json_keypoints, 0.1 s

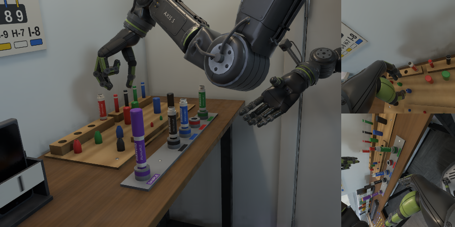R 233 113 833, -6 100 8, 61 10 -79, 96, tips 15 -12 123, 21 106 124, 4 106 125, -13 107 122, -28 104 102. L 505 325 881, -1 0 -100, -70 -71 1, 34, tips 15 -22 125, 24 -72 125, 7 -71 125, -10 -40 66, -21 -39 59. Camera -161 775 1045, 70 -65 -30, -70 -71 -6
{"right": {"points": [239.8, -6.4, 823.7, 197.5, 107.4, 878.6, 268.1, 118.6, 787.2], "thumb": [15.0, -12.0, 123.1], "index": [21.1, 105.7, 124.2], "middle": [4.0, 106.2, 125.3], "ring": [-12.5, 106.7, 121.6], "little": [-28.1, 104.4, 102.2]}, "left": {"points": [505.6, 325.1, 1000.9, 485.4, 305.8, 881.1, 523.6, 344.3, 880.7], "thumb": [14.7, -22.1, 124.5], "index": [23.5, -71.6, 125.4], "middle": [6.6, -71.1, 124.9], "ring": [-10.0, -40.3, 66.1], "little": [-21.3, -39.0, 59.3]}}

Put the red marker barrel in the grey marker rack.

{"right": {"points": [239.7, -6.4, 823.8, 197.3, 107.4, 878.6, 268.0, 118.6, 787.3], "thumb": [14.9, -11.9, 123.1]}, "left": {"points": [537.2, 327.8, 1001.6, 517.5, 309.1, 881.5, 556.5, 347.0, 881.6], "thumb": [14.8, -21.7, 124.6], "index": [23.5, -71.9, 125.6], "middle": [6.6, -71.6, 125.3], "ring": [-10.0, -40.5, 65.7], "little": [-21.1, -39.0, 59.3]}}
